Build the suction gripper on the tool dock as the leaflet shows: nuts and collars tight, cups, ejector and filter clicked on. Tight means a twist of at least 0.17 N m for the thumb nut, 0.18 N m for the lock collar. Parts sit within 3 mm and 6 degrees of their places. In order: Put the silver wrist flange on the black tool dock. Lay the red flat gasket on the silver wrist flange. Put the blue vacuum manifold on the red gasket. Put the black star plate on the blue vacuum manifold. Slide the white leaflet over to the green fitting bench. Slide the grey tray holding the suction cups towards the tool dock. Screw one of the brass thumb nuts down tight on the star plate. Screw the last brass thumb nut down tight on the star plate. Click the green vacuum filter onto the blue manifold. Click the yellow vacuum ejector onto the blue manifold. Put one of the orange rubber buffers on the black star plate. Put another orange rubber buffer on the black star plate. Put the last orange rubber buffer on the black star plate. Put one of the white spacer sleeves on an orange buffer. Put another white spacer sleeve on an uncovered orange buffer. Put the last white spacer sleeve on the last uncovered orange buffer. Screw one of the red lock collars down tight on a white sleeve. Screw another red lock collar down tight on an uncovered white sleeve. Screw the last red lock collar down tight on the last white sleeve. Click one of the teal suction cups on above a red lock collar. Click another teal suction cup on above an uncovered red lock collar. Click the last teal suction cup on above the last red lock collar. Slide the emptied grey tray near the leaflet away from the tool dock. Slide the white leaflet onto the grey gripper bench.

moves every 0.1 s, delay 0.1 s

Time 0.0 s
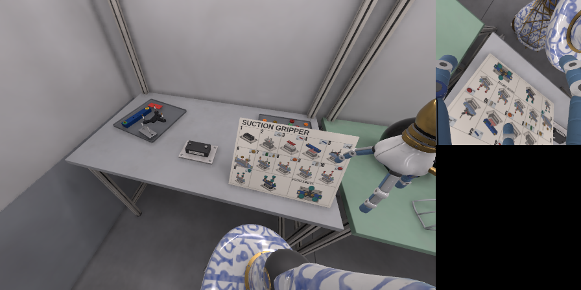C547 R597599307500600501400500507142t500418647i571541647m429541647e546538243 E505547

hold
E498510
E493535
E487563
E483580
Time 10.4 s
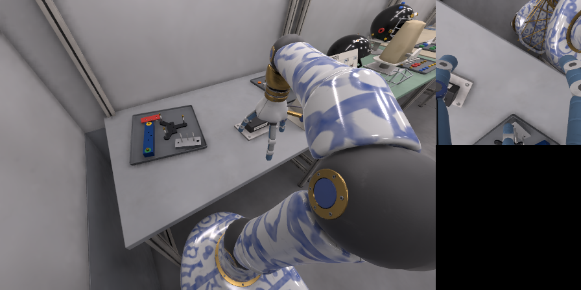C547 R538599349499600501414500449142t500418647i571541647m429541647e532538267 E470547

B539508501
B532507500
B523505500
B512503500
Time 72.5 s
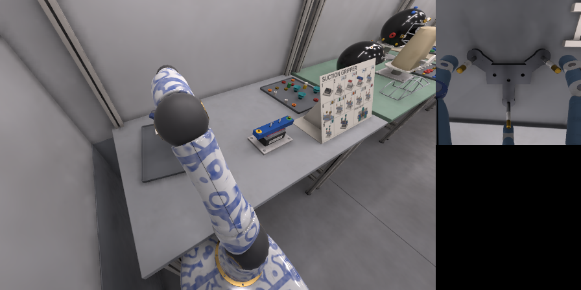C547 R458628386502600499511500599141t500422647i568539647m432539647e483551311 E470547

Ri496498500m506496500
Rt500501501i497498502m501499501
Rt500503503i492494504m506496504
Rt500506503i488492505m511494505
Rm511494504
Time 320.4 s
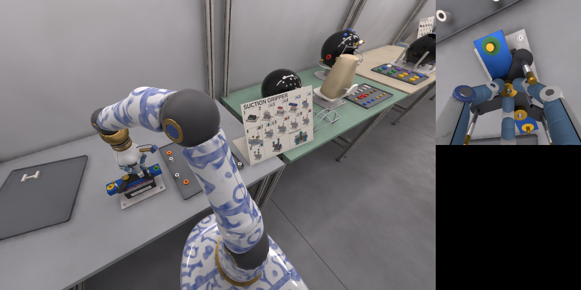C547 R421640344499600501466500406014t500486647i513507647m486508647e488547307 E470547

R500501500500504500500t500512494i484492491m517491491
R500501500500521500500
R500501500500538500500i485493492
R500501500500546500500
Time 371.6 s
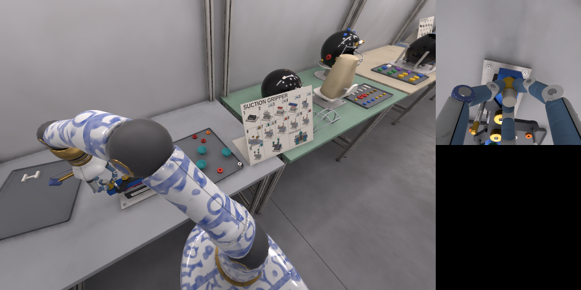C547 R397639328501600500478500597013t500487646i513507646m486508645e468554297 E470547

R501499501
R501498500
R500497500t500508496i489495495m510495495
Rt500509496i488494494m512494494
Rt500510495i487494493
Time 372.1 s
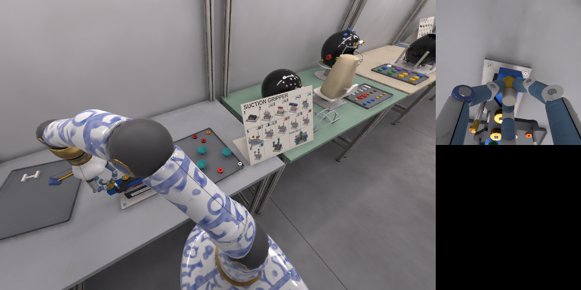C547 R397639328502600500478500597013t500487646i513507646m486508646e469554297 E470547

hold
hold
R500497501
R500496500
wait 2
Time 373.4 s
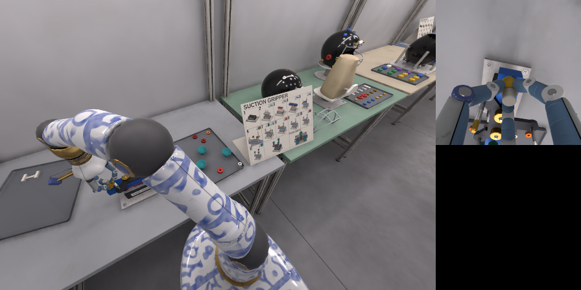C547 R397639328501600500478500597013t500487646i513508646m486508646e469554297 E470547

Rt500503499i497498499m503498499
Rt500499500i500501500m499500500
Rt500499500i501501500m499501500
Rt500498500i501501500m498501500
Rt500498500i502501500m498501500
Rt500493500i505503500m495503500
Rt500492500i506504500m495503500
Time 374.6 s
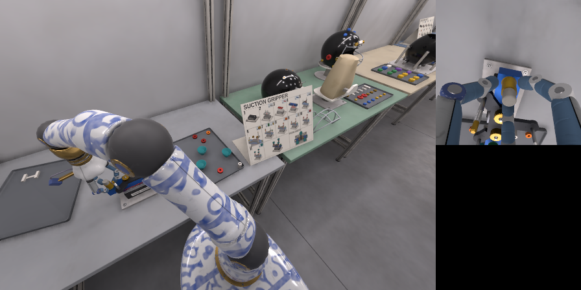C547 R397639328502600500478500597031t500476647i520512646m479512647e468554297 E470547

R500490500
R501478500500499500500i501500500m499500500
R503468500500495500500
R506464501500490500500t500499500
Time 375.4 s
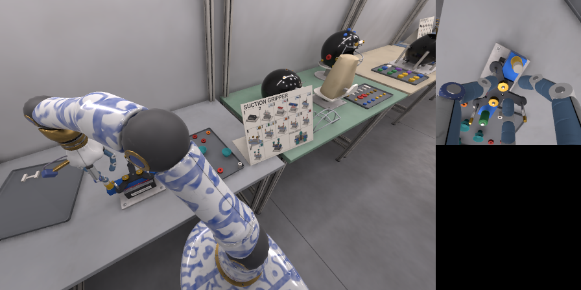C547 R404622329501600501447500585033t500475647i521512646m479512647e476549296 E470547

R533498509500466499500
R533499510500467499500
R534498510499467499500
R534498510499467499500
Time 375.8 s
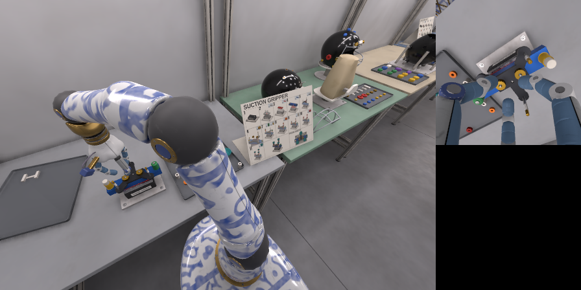C547 R419622333501600501412500548033t500475647i521512646m479512647e487543295 E470547

R534498509500467500500
R534499509500467500500
R532501509500467499500
R530503509500466499500
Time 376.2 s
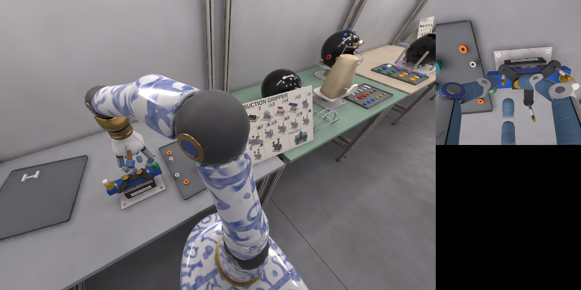C547 R433621338499600501400499500033t500475647i521512646m479512647e497540293 E470547

R530505509500466499500
R531508509501467499500
R531511509501467499500
R529513508500466499500
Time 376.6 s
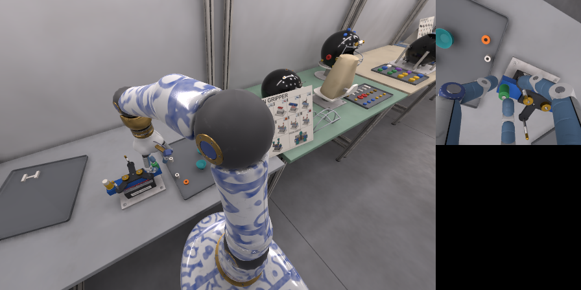C547 R446624342499600502412500452033t500475647i521512646m479512647e504538290 E470547

R526516508500466500500
R523518508500467500500
R519518506500467500500
R515518504500467499500
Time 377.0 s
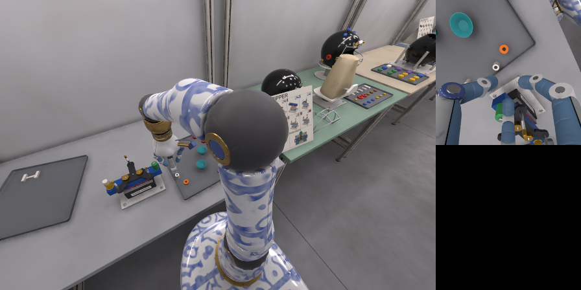C547 R458633346498600500453499412033t500475647i521512646m479512647e507537289 E470547

R511519503501467499500
R508521502501466500500
R507525501500467500500
R506529501500468500500
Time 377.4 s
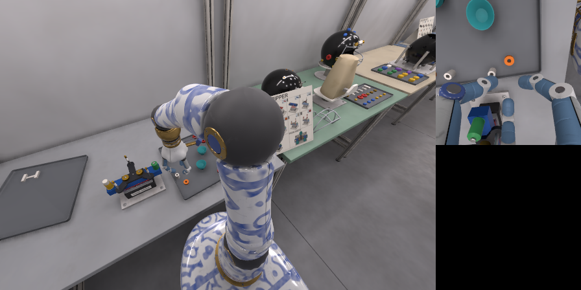C547 R461641347499600500496500400033t500475647i521512646m479512647e507538291 E470547

R504533502500473500500
R503534501501479500500
R502528500501487500500
R501519500500493501500
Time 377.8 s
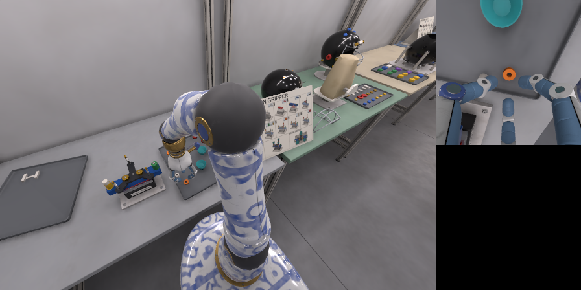C547 R463655347499600499532500405033t500475647i521512646m479512647e503540297 E470547

R500509500
hold
hold
hold
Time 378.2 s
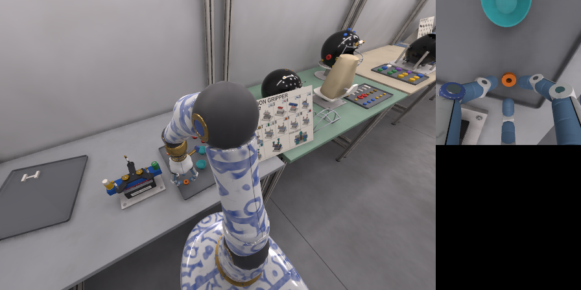C547 R463659347498600499536500407033t500475647i521512646m479512647e502541300 E470547

R500502500
R500505500
R501508500
R501509500e493502502
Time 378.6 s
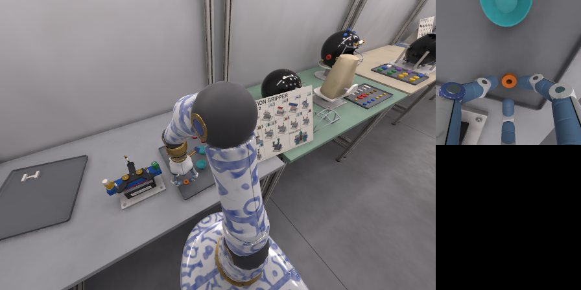C547 R463660347498600499536500407033t500475647i521512646m479512647e501541301 E470547

R500509500
R500509500
R501507501
R501504501
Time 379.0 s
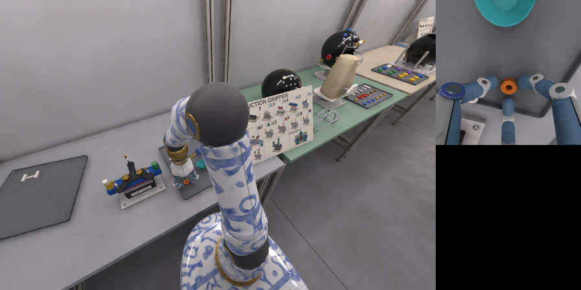C547 R463664347498600499535500407033t500475647i521512646m479512647e499542303 E470547

hold
R500500500
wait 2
Rt500505500i496498500m505498500
hold
Rt500505500i496498500m505497500
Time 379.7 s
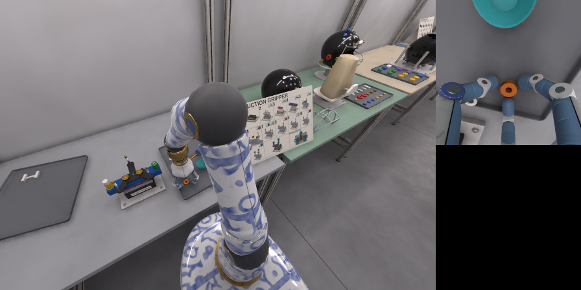C547 R463665347498600499535500407029t500477647i520511646m480511647e498542303 E470547

Rt500505500i496498500m505497500
Rt500505500i496498500m505497500
Rt500505500i496498500m505497500
Rt500502499i497498498m504498498
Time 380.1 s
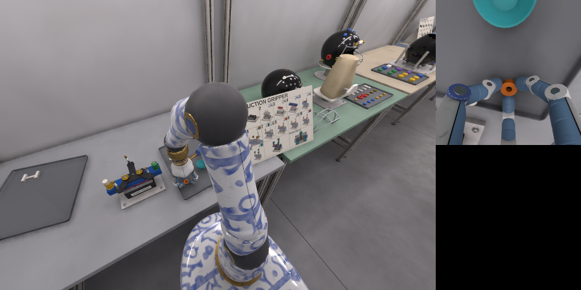C547 R463665347498600499536500407021t500482647i517510647m484509647e499542303 E470547

R500496500t500505497i492496496m508495495
R500487500t500508495i488493493m512493492
R499476499m511493494
R498469499i489494494
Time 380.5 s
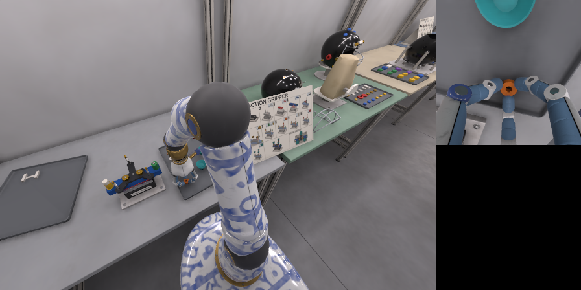C547 R463662347498600499535500407019t500483646i516509646m486508646e500541302 E470547

R496465498500499499500i489495495m510494495
R494463497
R491464496500499500500
R488465495500499500500
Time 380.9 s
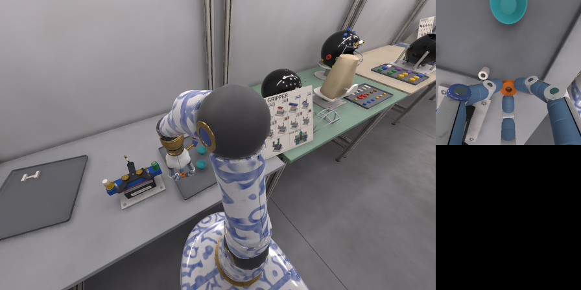C547 R461647346499600500536500407018t500483646i516509646m485508646e505539294 E470547

R485468494499498500500
R481470494499498500500
R478472493499498500500
R476474492500498500500
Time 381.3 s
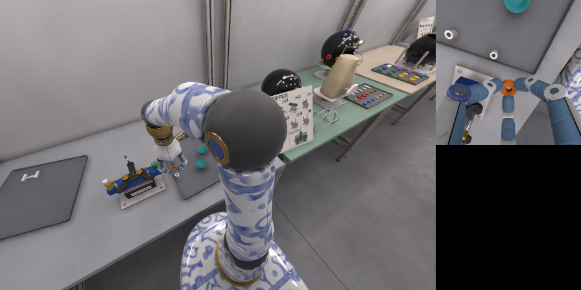C547 R455633344498600500538501408018t500483646i516509646m485508646e507537289 E470547

R473480490500498500500
R470486488499497500500
R468491487499497500500
R467494487500498500500
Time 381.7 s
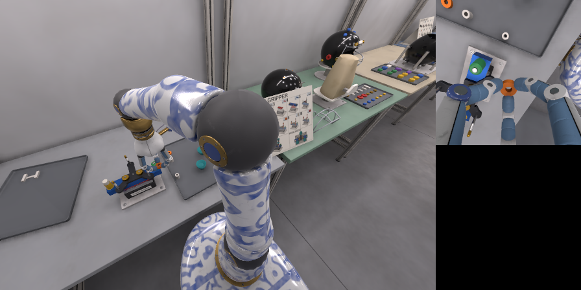C547 R443624339499600500542500409018t500483646i516509646m485508646e504538290 E470547

R465496487500498500500
R464498487
R464499487500498501500
R465499486500498501500
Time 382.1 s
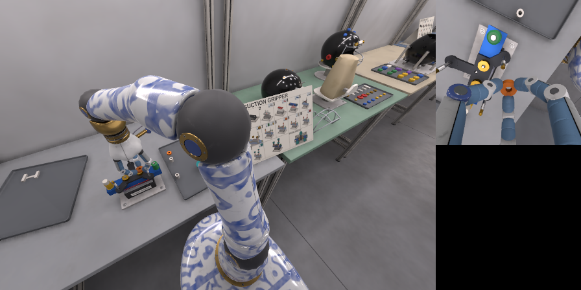C547 R426622333499600500545500411018t500483646i516509646m485508646e495541295 E470547

R466500486500498501500
R466502487500498501500
R471505489
R480507493500499501500
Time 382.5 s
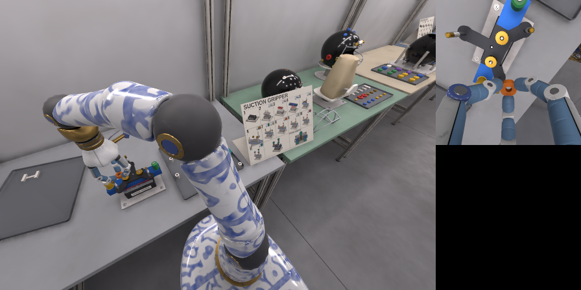C547 R413622328499600500547500412018t500483646i516509646m485508646e487544298 E470547

R490506497
R497503499
hold
R500500500
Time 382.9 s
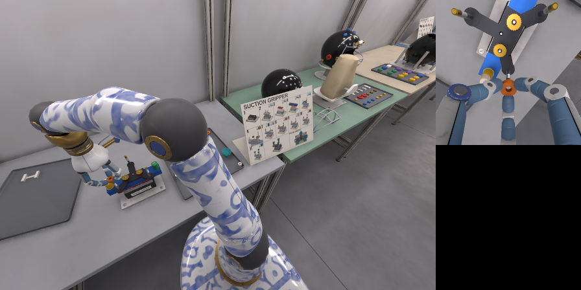C547 R407624326498600500548500412018t500483646i516509646m485508646e483546299 E470547

R500499500
R500500500
R499503500
R499505500
R500505500
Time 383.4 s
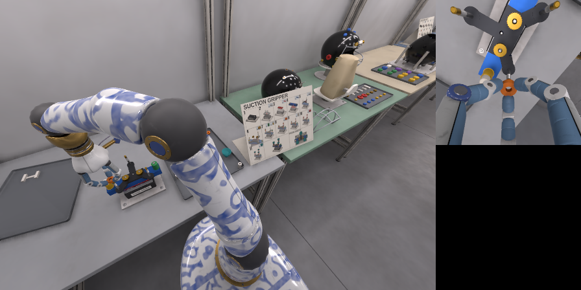C547 R406625326498600500548501412018t500483646i516509646m485508646e483546299 E470547

R501504500
R501504500
R500504501
R500505501
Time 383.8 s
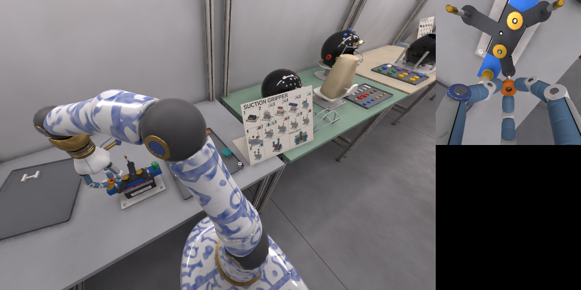C547 R407627326498600500548501412018t500483646i516509646m485508646e483546299 E470547

R500505500
R500505500
R500506500
R500506500
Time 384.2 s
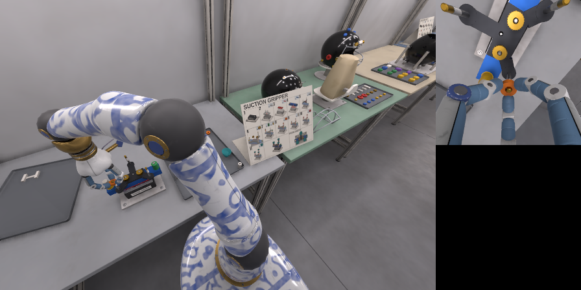C547 R407629326498600500548501412014t500486644i514508645m487507645e482547300 E470547

R500505501
hold
Ri492495496
hold
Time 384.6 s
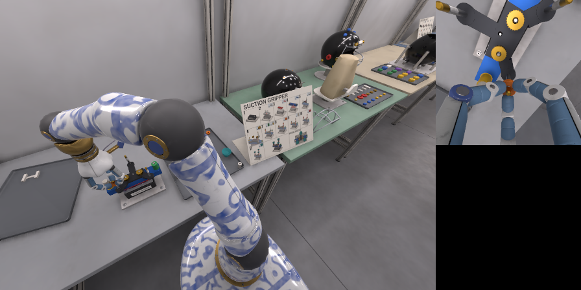C547 R407631326498600500548501412012t500488644i513508645m487507645e482547300 E470547

hold
Rt500501500i496498498m505498498
Rt500501500i499500500m500499500
Rt500499500i500501500m499500500
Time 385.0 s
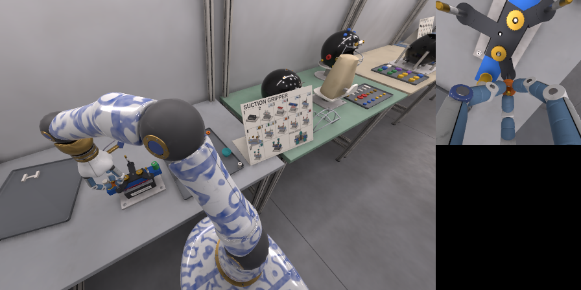C547 R407631326498600500548501412013t500488644i514508645m486507646e482547300 E470547

hold
hold
hold
Ri500499499m502500499
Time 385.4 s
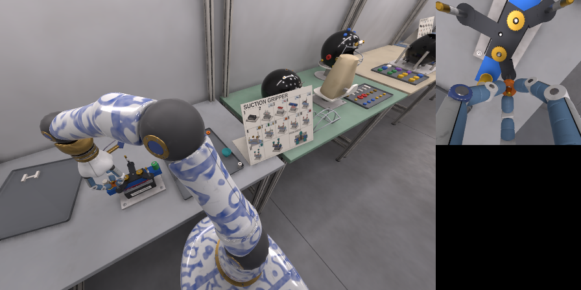C547 R407631326498600500548501412015t500487644i514509646m485507646e482547300 E470547

hold
Rt500494501i505501500m496503500
Rt500492502i506502501m494504500
Rt500491502i507503501m493505500
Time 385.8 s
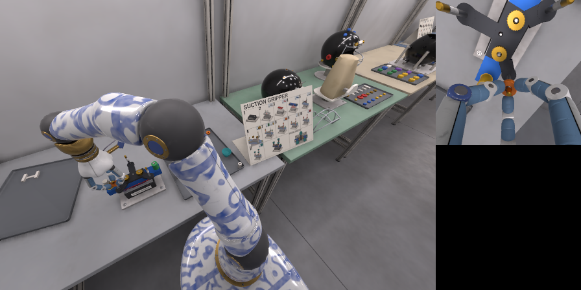C547 R407631326498600500548501412022t500483644i518510645m483509646e482547300 E470547

Rt500494502i503502501m496503501
R500500500
Rt500498501m500500501
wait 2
R500488500t500499500
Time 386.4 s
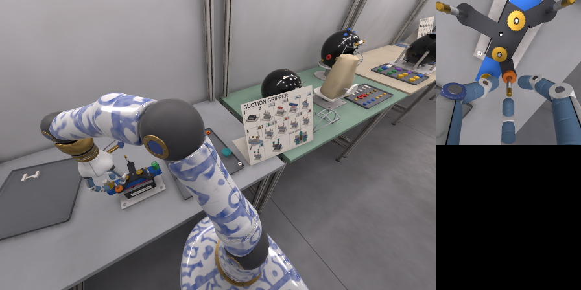C547 R407631326498600500548501412032t500477647i521512646m479512647e482547300 E470547

R501477502i501501500m499500500
R506478515t500499500
R511485530500501499500
R515493540500503499500
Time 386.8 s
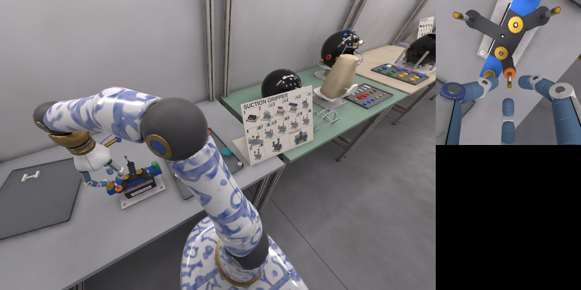C547 R407624329498600500548501412033t500476647i521512646m479512647e483546300 E470547

R518498542500503500500
R520501540500503500500
R520501539500503500500
R520503540500503500500
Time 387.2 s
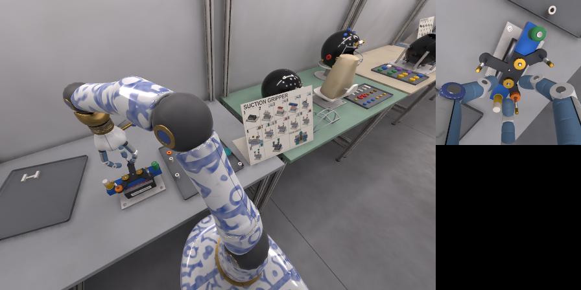C547 R415622346498600499544500410034t500475647i522513646m478512647e485547305 E470547

R520505539500503500500
R520505540501503500500
R519506538501503500500
R517512536500503500500
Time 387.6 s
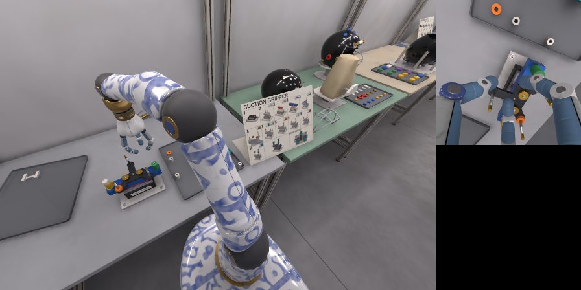C547 R424624364498600499540500408034t500475647i522513646m478512647e487550312 E470547

R516520534500503500500
R514527531501502500500
R512530527501502500500e495512515
R509534524501502500500
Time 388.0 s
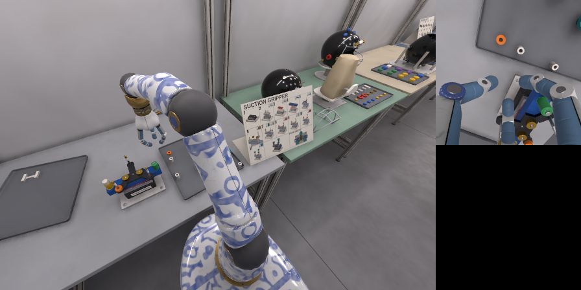C547 R431632379498600499536500407034t500475647i522513646m478512647e487554320 E470547

R507537521501502500500
R506540516501502500500
R504541511500502500500
R502532506
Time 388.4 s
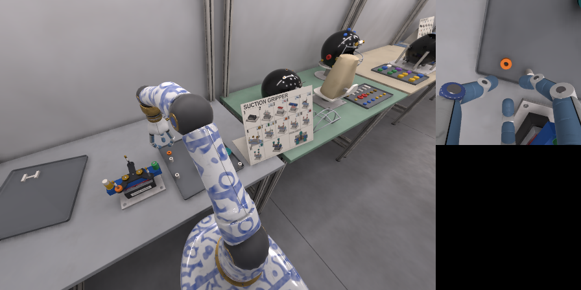C547 R434651388499600499533500406034t500475647i522513646m478512647e484563329 E470547

R501521503501501501500
R501510501
R500503500
hold
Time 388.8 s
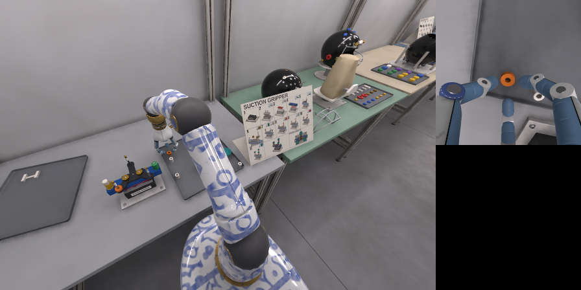C547 R435659390498600499532500405034t500475647i522513646m478512647e483565331 E470547

hold
R500502500
R501505501
R500507501
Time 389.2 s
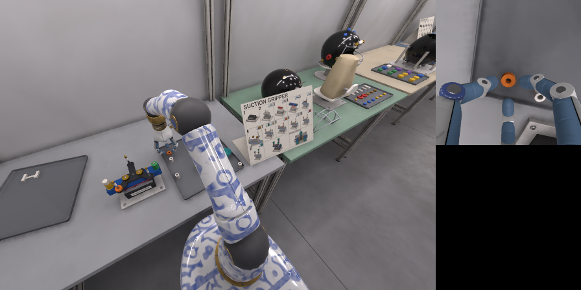C547 R435660390498600500532500405034t500475647i522513646m478512647e483565331 E470547

R500508501
R500509500
R501509500
R500508500
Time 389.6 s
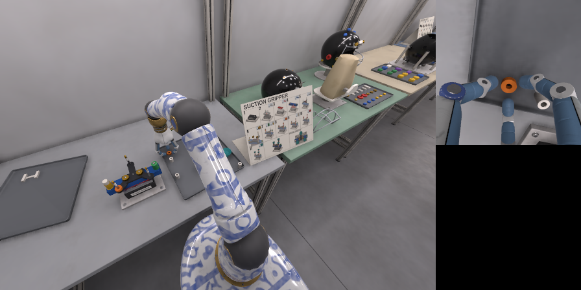C547 R435663390498600500532500405034t500475647i522513646m478512647e483566332 E470547

R500505500
hold
Rm499501500
R500502500
hold
Rt500502500i498499500m501500500
Rt500505500i497498500m503498500
hold
